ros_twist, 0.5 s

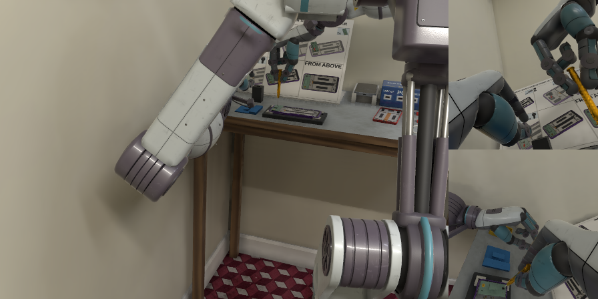R 637 250 937, 4 7 -100, 48 87 8, 0, tips 22 46 153, 24 69 155, 9 56 79. L 707 349 907, 88 -31 -36, -41 -10 -91, 0, tips 22 -45 154, 25 -71 155, 9 -55 93. Base. Camera -817 214 1254, 92 13 -37, 15 -99 3

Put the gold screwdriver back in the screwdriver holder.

right_twist: {linear: {x: -0.001, y: -0.001, z: -0.005}, angular: {x: 0.00, y: 0.00, z: 0.00}}
right_gripper: {position: 0.000}
right_thumb: {thumb_x: 0.000, thumb_y: 0.000, thumb_z: 0.000}
right_index: {index_x: 0.000, index_y: 0.000, index_z: 0.000}
right_middle: {middle_x: 0.000, middle_y: 0.000, middle_z: 0.000}
left_twist: {linear: {x: 0.000, y: 0.000, z: 0.000}, angular: {x: 0.00, y: 0.00, z: 0.00}}
left_gripper: {position: 0.001}
left_thumb: {thumb_x: 0.000, thumb_y: 0.000, thumb_z: 0.000}
left_index: {index_x: 0.000, index_y: 0.000, index_z: 0.000}
left_middle: {middle_x: 0.000, middle_y: 0.000, middle_z: 0.000}
cmd_vel: {linear: {x: 0.000, y: 0.000}, angular: {z: 0.000}}
